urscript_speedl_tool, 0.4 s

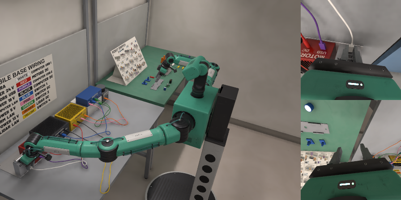R 144 1004 1933, -41 91 2, -5 0 -100, 60. L -552 1125 1021, -28 95 12, -39 0 -92, 15. Base. Camera 1178, 5 53 85, 100 -9 0

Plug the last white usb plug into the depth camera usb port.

speedl(in_tool([0.001, 0.000, 0.000, 0.00, 0.00, 0.00]), a=5) # right
rq_move(116) # right
speedl(in_tool([-0.036, 0.001, 0.010, 0.00, -0.03, 0.00]), a=5) # left
rq_move(255) # left
set_base([0.000, 0.000, 0.002])
